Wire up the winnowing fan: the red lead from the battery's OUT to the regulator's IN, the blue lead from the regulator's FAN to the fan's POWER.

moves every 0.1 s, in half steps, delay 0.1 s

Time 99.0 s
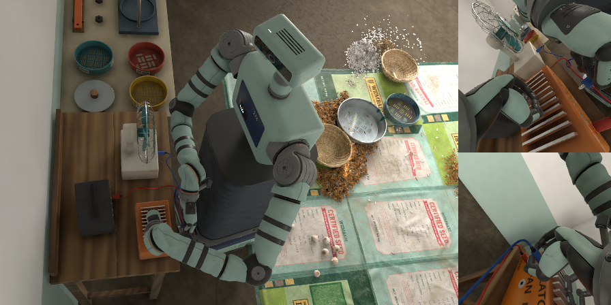C561 R530843357483595475518478404002t515528590i516548591m505538553e522819460 L504838357504600500535499406000t515466587i517456587m505463555e580795313

Lm500500503
Lm500500503
Lm500500503
hold
R501510502501502502500 Lt500504503
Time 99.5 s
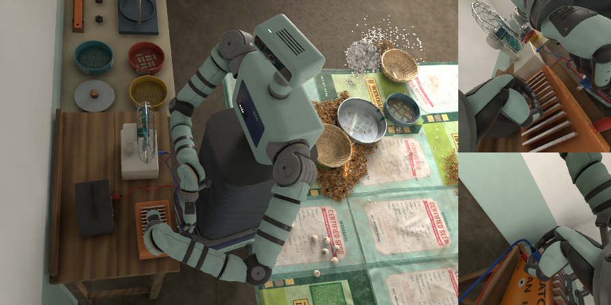C561 R529843357483595475518478404002t515528590i516548591m505538553e522819460 L504838357504600500535499406000t515466587i517456587m505463560e580795313

R496526507499504504500 L504518499t500504504m500500501
R492540508499504504500 L504520499
R490548509499504504500
R491548507499504504500 Lm500500501
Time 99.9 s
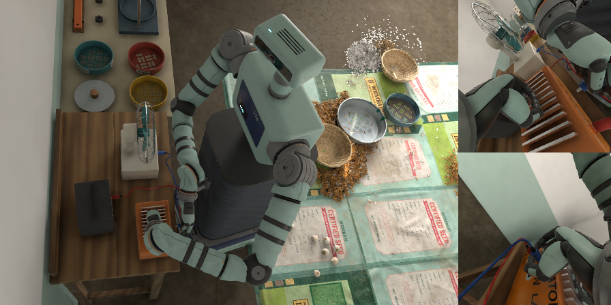C561 R527851359479594475516478404002t515528590i516548591m505538553e524822463 L504838357504600500535499406000t515466586i517456587m506464560e580795313

R492540502499504504500
R492530500
R496518499
R498510501
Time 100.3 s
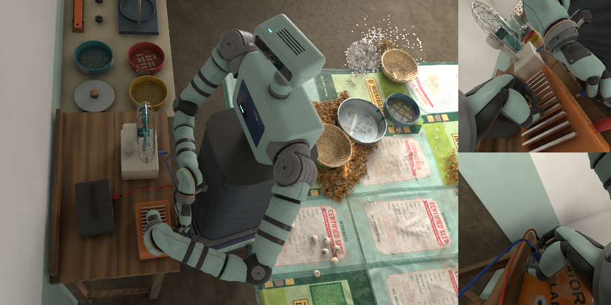C561 R526858359476594474514477404002t515528590i516548591m505538553e525824465 L504838357504600501535499406000t515466586i517456587m506464561e580795313

hold
hold
R501500498
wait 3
R499502496
R496504495
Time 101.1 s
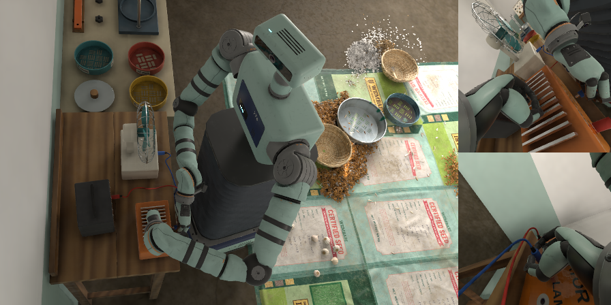C561 R526858360476594474514477404002t515528590i516548591m505538553e525824465 L504838357504600501535499406000t515466586i517456587m506464561e580795313

R496502495500498500500
R497500497
R497500497
R497500497
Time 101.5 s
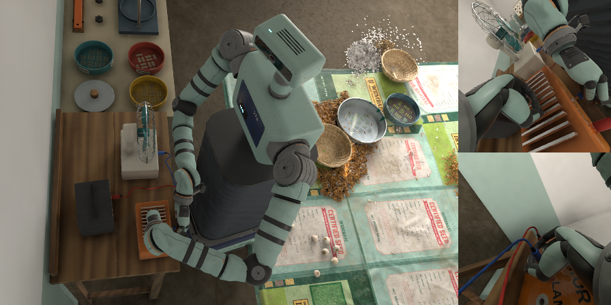C561 R524858359477594474515477404002t515528590i516548590m505538553e524823464 L504838357504600501535499406000t515466586i517456587m506464561e580795313

R497502497
hold
R498502499
hold
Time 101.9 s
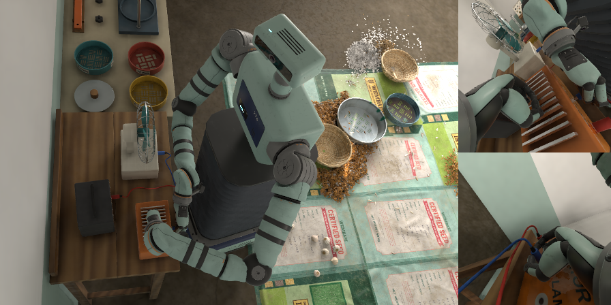C561 R524858359477594474515477404002t515528590i516548590m505538553e524823464 L504838357504600501535499406000t515466586i517456587m506464561e580795313

Rt500505499i500496499
Rt500506498i500495498
Rt500508497i501493497
R499502498502498499500t501512494i502489493m500500501
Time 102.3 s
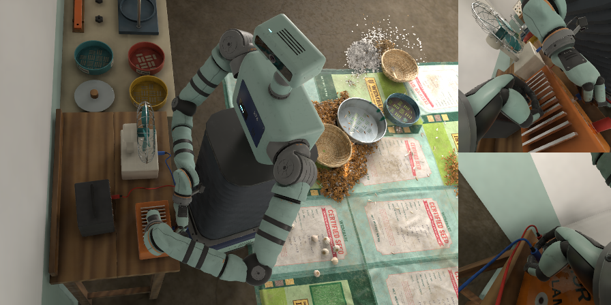C561 R524859359477594474515477404002t515529590i515548591m505538553e524823464 L504838357504600501535499406000t515466586i517456587m506464561e580795313

R498502499502496499500t501516492i503486491
R495502497500494500500 L506520500
R493502498500494500500i501491496m500499500 L510520499
R492502500500496500500t501512493i502490494 L512522499
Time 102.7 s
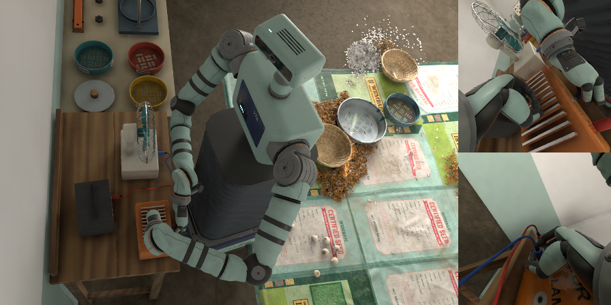C561 R523859359477594474518477404000t516534588i517543588m505538552e522822464 L504838357504600500535499406000t515466586i517456587m506464561e580795313

R489500499500496500500 L515522500
R491500496t501514491i502488492m500500501 L515522500
R491500496 L515524500t501503503
R491500498t501515491 Li499496504m500500499
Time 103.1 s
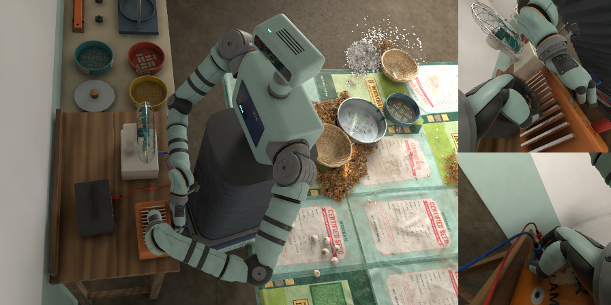C561 R521859359478594473520477405000t516534589i517542590m505538552e520820464 L505838357504600501535499406000t513466586i516456587m506464561e581795313

R493500498i502487492 Lm500500498
Rt501515491i502487491 Lt502502503
R498500499t501516490 Lm500500498
Ri503486490
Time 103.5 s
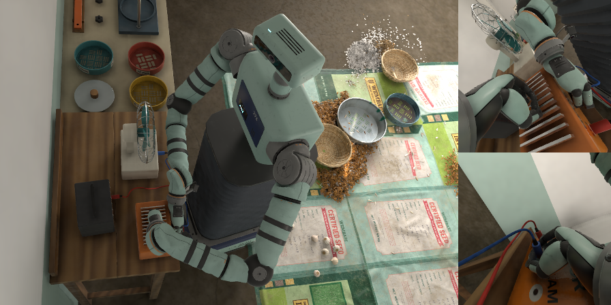C561 R520859359478594473521477405000t516534590i517542591m505538552e520820464 L505838357504600501535500406000t513466586i516456587m506463560e581795313

hold
Rt502516489
Ri503486489
Rt502517489 L506522498
